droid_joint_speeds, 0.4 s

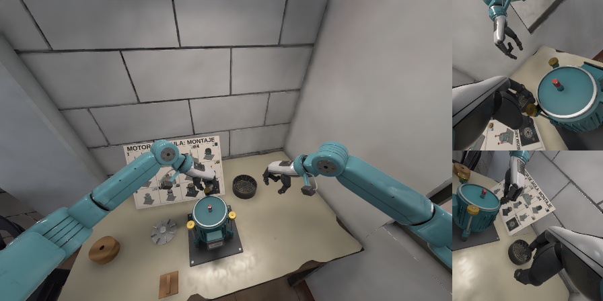R joints 46 50 -44 115 60 -68 8, 469 -188 987, 0 1 -100, 75 66 0, 23, tips 15 20 124, 15 73 126, 6 43 74. L joints 54 25 -51 90 71 -74 -32, 486 58 955, 0 0 -100, -19 98 0, 9, tips 2 -31 124, 27 -66 126, 7 -45 70. Torso joints 365. Base. Camera 135 -3 1432, 77 -3 -63, -4 -100 0

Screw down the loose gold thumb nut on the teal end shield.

[0.00, 0.00, 0.00, 0.00, 0.00, 0.00, 0.00, 0.76, 0.000, 0.000, 0.000, 0.000, 0.000, 0.000, 0.000, 0.000, 0.000, 0.00, 0.00, 0.00, 0.00, 0.00, 0.00, 0.00, 0.93, 0.021, -0.017, -0.003, -0.017, 0.017, -0.004, 0.000, 0.000, 0.000, 0.000, 0.000, 0.000, 0.000]
